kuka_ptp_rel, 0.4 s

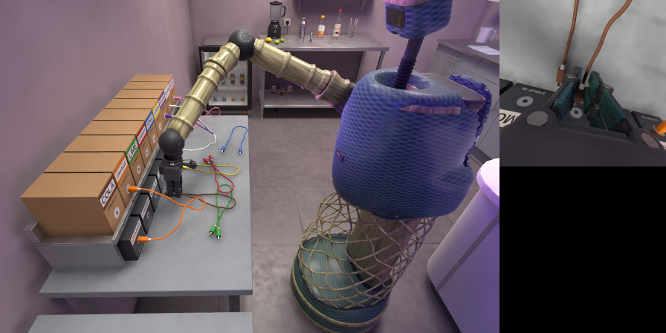R joints 117 16 45 88 -64 -56 63, 844 -32 913, 11 -2 -99, 14 99 0, 15. Torso joints 615. Base. Camera 675 780 1637, -12 -78 -61, -99 15 1

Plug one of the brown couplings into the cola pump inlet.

PTP_REL {A1 -0.18, A2 -0.16, A3 0.01, A4 -0.40, A5 0.11, A6 -0.04, A7 -0.20}
GRIP(0.0)
